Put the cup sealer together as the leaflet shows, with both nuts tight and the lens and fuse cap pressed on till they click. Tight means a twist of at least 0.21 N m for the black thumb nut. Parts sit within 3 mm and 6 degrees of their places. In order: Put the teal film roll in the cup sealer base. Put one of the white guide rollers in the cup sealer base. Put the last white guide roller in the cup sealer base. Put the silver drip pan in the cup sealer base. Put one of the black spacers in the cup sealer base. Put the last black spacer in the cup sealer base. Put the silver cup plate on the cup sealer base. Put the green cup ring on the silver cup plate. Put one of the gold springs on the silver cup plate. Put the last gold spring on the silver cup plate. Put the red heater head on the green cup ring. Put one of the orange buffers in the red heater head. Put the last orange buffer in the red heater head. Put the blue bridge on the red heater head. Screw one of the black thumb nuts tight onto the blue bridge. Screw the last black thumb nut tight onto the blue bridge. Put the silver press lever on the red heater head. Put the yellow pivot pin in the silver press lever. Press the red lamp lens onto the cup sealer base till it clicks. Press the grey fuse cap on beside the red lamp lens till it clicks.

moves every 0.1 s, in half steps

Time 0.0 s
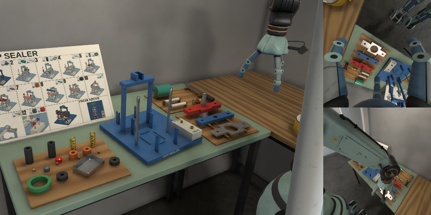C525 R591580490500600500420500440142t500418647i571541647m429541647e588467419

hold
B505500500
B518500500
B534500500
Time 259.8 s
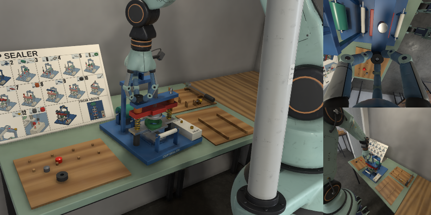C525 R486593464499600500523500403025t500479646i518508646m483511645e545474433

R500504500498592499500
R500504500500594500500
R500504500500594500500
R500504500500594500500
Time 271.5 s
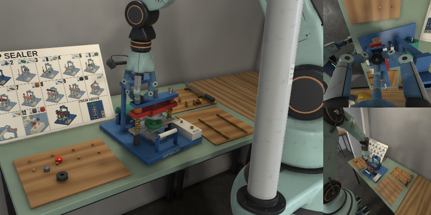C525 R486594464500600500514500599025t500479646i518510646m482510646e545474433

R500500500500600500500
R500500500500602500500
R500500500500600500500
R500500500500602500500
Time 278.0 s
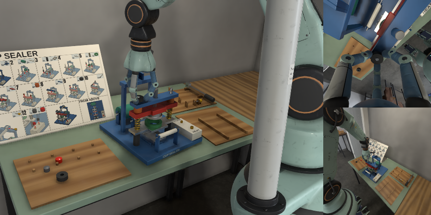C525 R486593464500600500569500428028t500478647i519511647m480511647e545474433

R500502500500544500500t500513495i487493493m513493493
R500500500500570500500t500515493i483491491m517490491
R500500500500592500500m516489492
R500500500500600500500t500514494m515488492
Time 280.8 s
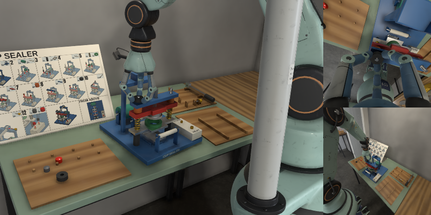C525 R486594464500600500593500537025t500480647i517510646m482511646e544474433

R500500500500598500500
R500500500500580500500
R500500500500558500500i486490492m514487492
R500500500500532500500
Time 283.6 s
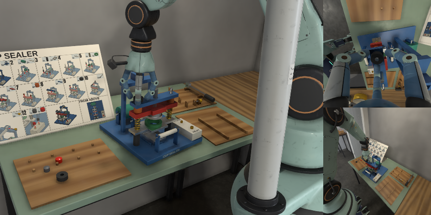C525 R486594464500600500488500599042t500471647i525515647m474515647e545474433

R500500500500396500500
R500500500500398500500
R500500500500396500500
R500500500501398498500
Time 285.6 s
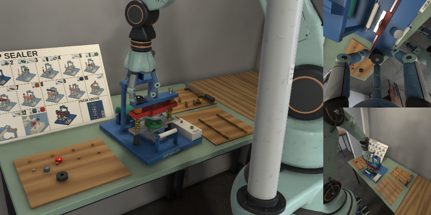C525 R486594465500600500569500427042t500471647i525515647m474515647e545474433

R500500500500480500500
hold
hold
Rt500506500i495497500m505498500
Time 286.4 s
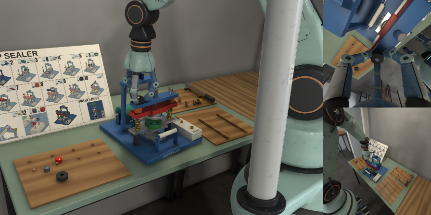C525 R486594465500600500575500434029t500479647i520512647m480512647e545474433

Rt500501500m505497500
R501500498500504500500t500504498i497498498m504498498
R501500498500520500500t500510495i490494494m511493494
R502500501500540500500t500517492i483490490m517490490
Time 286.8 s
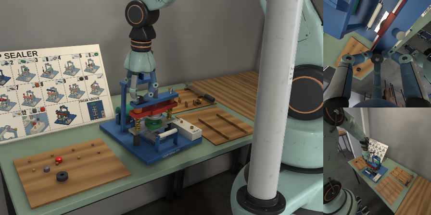C525 R486594465500600500568500426026t500480647i519510646m482511646e545474433

R502500501500566500500t500518491i480490489m518488489
R500500500500588500500t500517492
R500500500500596500500i481491490
R500498500500596500500
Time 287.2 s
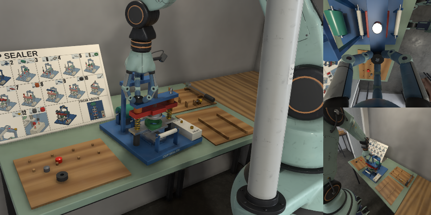C525 R486594465500600500510500401024t500481646i518509646m482511646e545474433

R500498500500596500500t500516493
R500498500500596500500
R500498500500596500500
R500498500500596500500
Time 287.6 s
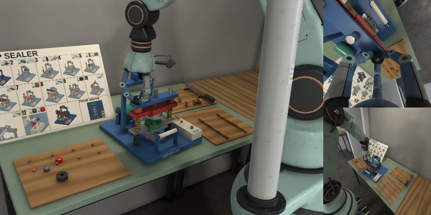C525 R487594465500600500442500419024t500481647i518509646m483511646e545474433

R500498500499596502500i480492490m517487490
R500498500499598502500
R498498499500598500500
R497498501500596500500
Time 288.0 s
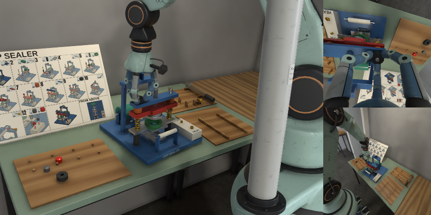C525 R487594464500600500402500479024t500481647i518510646m482511646e545474433

R499498502500596500500
R499498502499594502500
R499498502499594502500
R499498502500596500500
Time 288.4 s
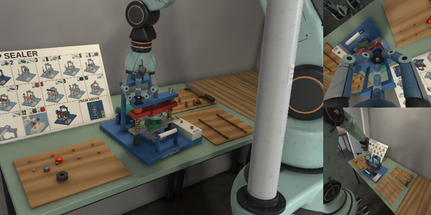C525 R487594464500600500412500548024t500481647i518510646m482511646e545474433

R499498502500596500500
R499498502500596500500
R498498504500596500500i480493490m517486490
R500498504500596500500
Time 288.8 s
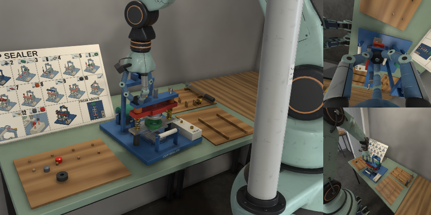C525 R486594464500600500467500594024t500480647i518510646m482510646e544475433

R501498503500596500500
R501498503500596500500
R501498503502596501500
R503498504502592501500
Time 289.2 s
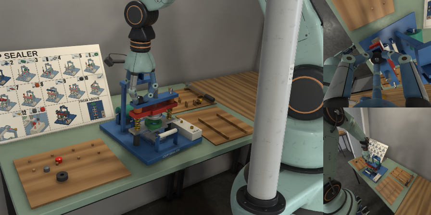C525 R486594464500600500537500593024t500480647i517510646m481510646e544475433

R504498502500576500500
R502498501500556500500
R502498501500530500500
hold
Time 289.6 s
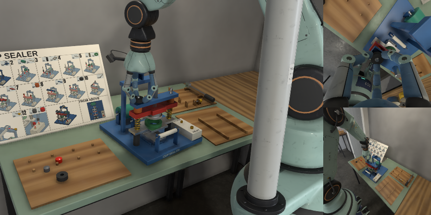C525 R486594464500600500566500575024t500480647i517510646m481510647e544475433

Rm519488489
hold
R502498501500502500500
R502498501500514500500
R502498501500532500500
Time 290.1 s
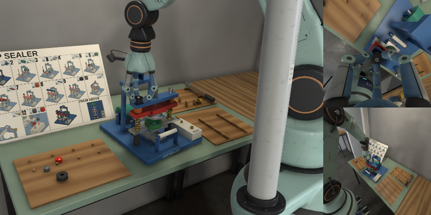C525 R486594464500600500570500572024t500480647i517510646m481510647e544475433

R503498499500550500500
R503498499500566500500
R503500499500572500500
R503500499500572500500
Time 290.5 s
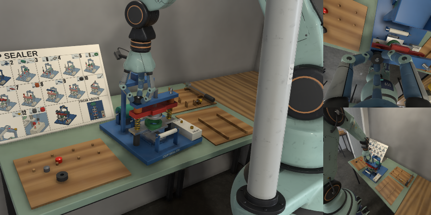C525 R486594465500600500594501533024t500481647i517510646m481510647e544474433

R503498499500574500500
R503498499500572500500
R501500498501558498500
R501500498501542498500
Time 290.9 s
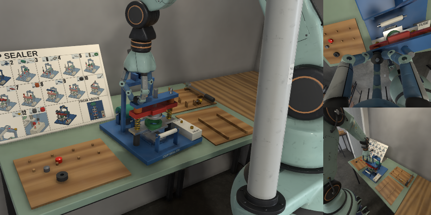C525 R486594465499600500599501488024t500480647i517510646m481510647e544474433

R501498498500522500500
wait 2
R501498498500500500500t500512494i486495493m515490492
Rt500504498i495498498m505497498
Rt500499500i501501500m499500500
Rt500497500i502502500m497502500
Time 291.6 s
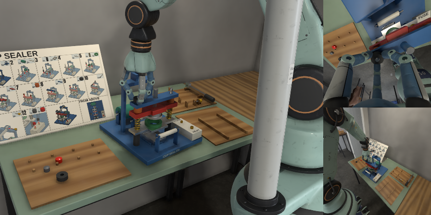C525 R486594465499600500596501473027t500479647i518510646m481511647e545474433

R501500498t500495500i504503500m496502500
Rt500491500i507505500m493504500
Rt500493499m496503500
Rt500496500i503502500
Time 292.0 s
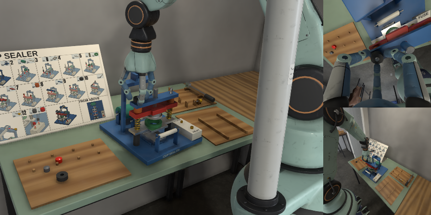C525 R486594464500600500596501473041t500471647i524515646m475514647e545474433

R500500500500496500500i501500500
R500500500500478500500t500501500
R500500500500456500500
R500500500500430500500
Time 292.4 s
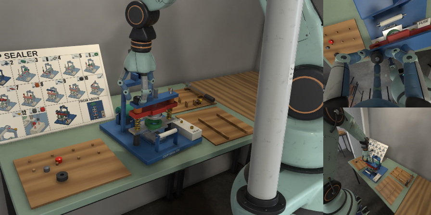C525 R486594464500600500600500490042t500471647i525515646m475515647e545474433

R499500502500410500500
R499500502500402500500
R500500500500400500500
R501500498500396500500
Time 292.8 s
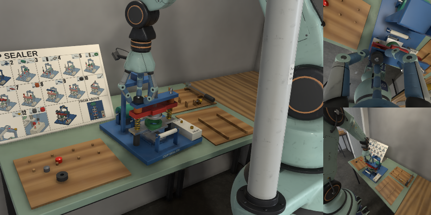C525 R486594464500600500582500558042t500471647i525515646m475515647e544474433

R501500498500398500500
R500500500500400500500
R500500500500398500500
R500500500500398500500
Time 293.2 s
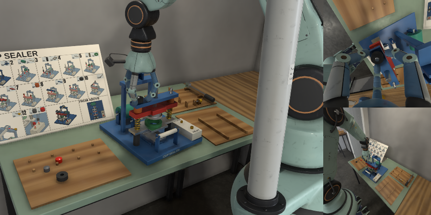C525 R486594464500600500518500598042t500471647i525515646m475515647e544474433

R500500500500400500500
R500500500500398500500
R500500500500398500500
R499500502500398500500
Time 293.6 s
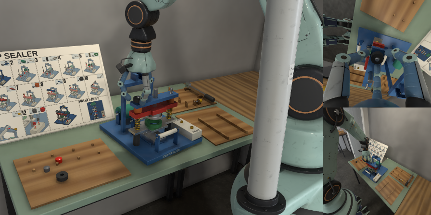C525 R486594464500600500445500584042t500471647i525515646m475515647e544474433

R499500502500398500500
R502500501500398500500
R502500501500398500500
R500500500500396500500
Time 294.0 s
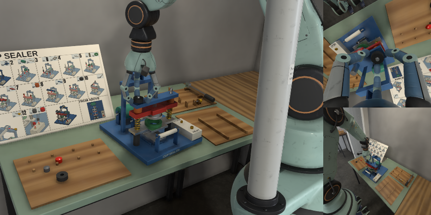C525 R487594465500600500402500522042t500471647i525515646m475515647e545474433

R500500500500398500500
R500500500502398501500
R500500500502400501500
R500500500500398500500
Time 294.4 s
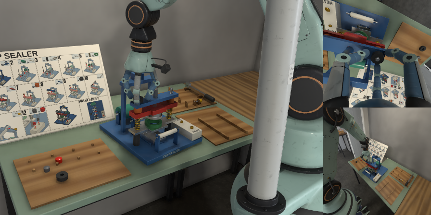C525 R486594465499600500415500448042t500471647i525515646m475515647e545474433

R500500500501398498500
R500500500500398500500
R500500500500398500500
R500500500500398500500
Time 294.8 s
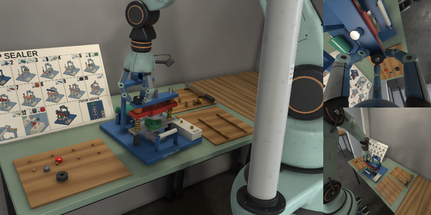C525 R486594465500600500475500403042t500471647i525515646m475515647e545474433

R500500500500398500500
R500500500500398500500
R500500500502400501500
R500500500502420501500
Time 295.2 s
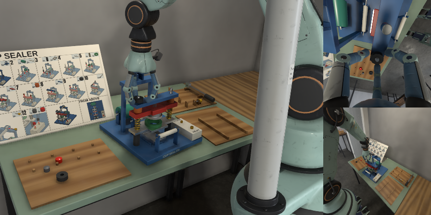C525 R486594465500600500549500413042t500471647i525515646m475515647e545474433

R501500498500444500500
R500500500500468500500
R500500500
hold
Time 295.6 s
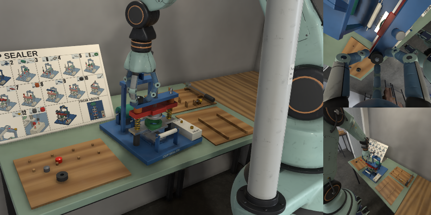C525 R486594464500600500570500429042t500471647i525515646m475515647e545474433

hold
Rt500505500i496498500m504497500
hold
Rt500505500i496498500m505497500
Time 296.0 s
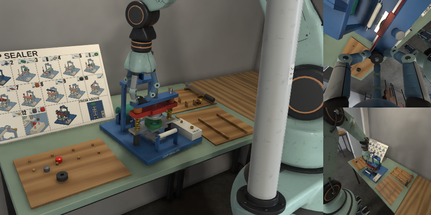C525 R486594464500600500570500429035t500475647i523513646m478513647e545474433

Rt500505500i496498500m505497500
Rt500505500i496498500m505497500
Rt500501500i496498500m502499500
R500500500500502500500i496497500m500500499
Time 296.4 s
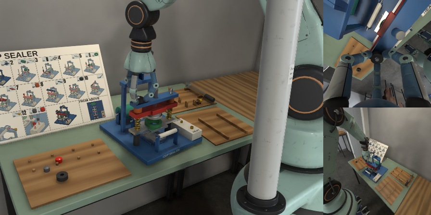C525 R486594464500600500570500428029t500478647i519511647m480511647e545474433

R500500500500512500500t500499499i496497500
R500500500500526500500t500506498i496497498m507496497
R500500500500542500500t500512496i489494494m515491494
R500500500500556500500t500514495i485493492m517490492
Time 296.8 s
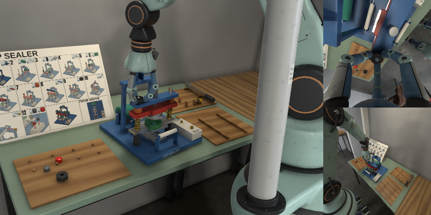C525 R486594464500600500551501414026t500479647i518509646m482511646e545474433

R500500500500560500500t500515494i483492491m518488491
R500500500500562500500m517488491
R500500500498560499500
R500500500498562499500i482492491
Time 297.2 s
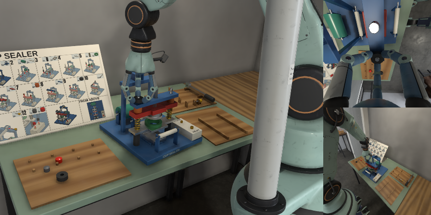C525 R486594465500600500507500400025t500479646i518509646m483511646e544474433

R500500500500562500500
R500500500500562500500
R500500500500562500500
R500502500500560500500
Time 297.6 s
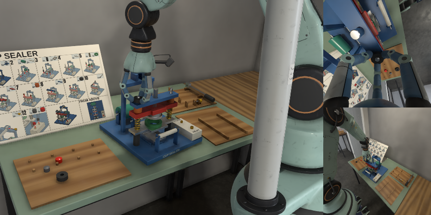C525 R486594465500600500461500408025t500479646i518510646m483511646e544474433

R500502500500548500500
R500500500500534500500
R500500500500518500500i482493490m516488491
R500500500500506500500
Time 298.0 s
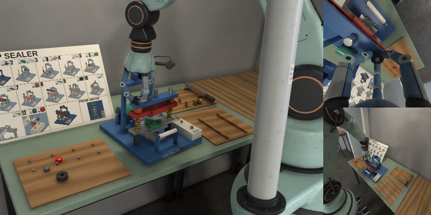C525 R486594465500600500442500418025t500480646i518510646m482511646e545474433

hold
hold
R500500500500526500500
R500500500500550500500
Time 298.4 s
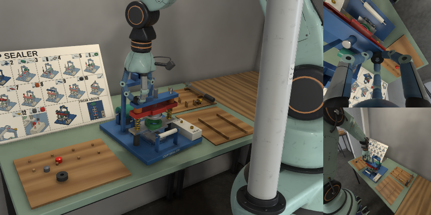C525 R486594465500600500432500427025t500480646i517510646m482510647e545474433

R499500502500560500500
R497500501500556500500
R497500501500534500500
Rt500516493i480491489m518487490
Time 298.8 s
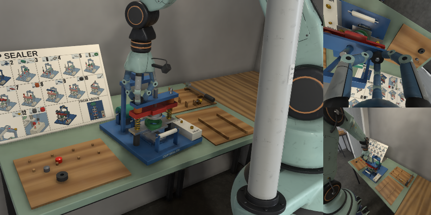C525 R486594465500600501412500452025t500480646i518510646m482510646e544475433

Rt500517492i477489487m521486488
R499500502499500502500t500519490i475488485m523485486
hold
hold
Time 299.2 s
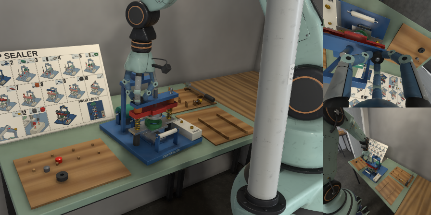C525 R486594465499600500412500452024t500480646i517510646m482510646e545474433

R498500499500524500500
R498500499500550500500
R500500500498560499500
R500500500498556499500
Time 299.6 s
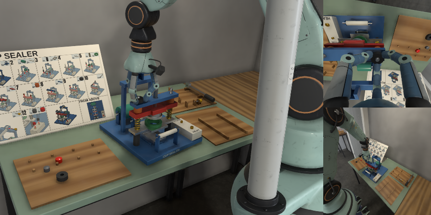C525 R487594465500600500401500485024t500480646i517510646m482510646e544474433

R500500500500536500500t500516492i478489487m520488488
Rt500513494i482491490m516490491
hold
Rt500514494i481491490m518489491
